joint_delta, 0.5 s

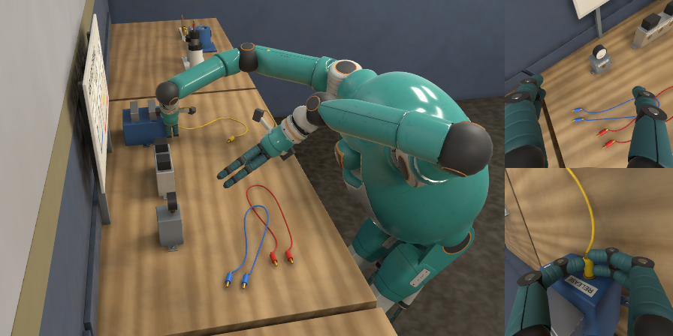R joints 112 66 -89 71 69 -100 -58, 612 -454 41, -5 -62 -78, 4 78 -62, 5, tips 0 -13 129, 12 7 131, -12 11 130. L joints 14 125 39 131 -92 51 -54, 497 204 241, 71 -22 -67, -50 -82 -26, 126, tips 0 75 145, 12 -74 147, -12 -74 147. Torso joints 369. Base. Camera 672 1213 859, -17 -84 -51, -98 20 0

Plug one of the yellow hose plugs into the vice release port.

R500488501475496506489495t500514491i500487491m500488494 L496504499496500495499500 B500500500
